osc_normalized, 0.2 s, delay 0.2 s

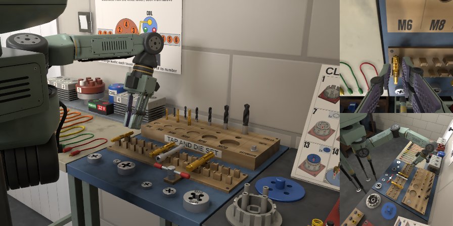R 684 200 66, -36 0 -93, 1 -100 0, 21. Base. Camera -40 -521 416, 75 59 -30, 62 -78 1

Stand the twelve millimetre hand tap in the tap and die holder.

[-0.003, 0.003, -0.056, 0.000, 0.000, 0.000, 0.65, 0.000, 0.000, 0.000]
